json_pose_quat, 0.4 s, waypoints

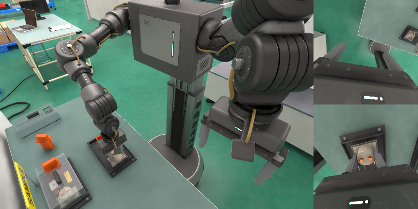R 467 41 46, 0 0 -100, 100 -10 0, 44. L 422 455 406, 0 0 -100, 0 -100 0, 110. Base. Camera 662 484 719, -55 -52 -65, -68 74 -2
{"right": {"position": [0.467, 0.041, 0.046], "rotation": [0.000, -0.741, -0.671, -0.001], "gripper": 0.044}, "left": {"position": [0.422, 0.455, 0.406], "rotation": [0.000, 1.000, 0.000, 0.000], "gripper": 0.110}, "base": [0.000, 0.000, 0.000]}

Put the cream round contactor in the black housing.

{"right": {"position": [0.468, 0.042, 0.044], "gripper": 0.034}}
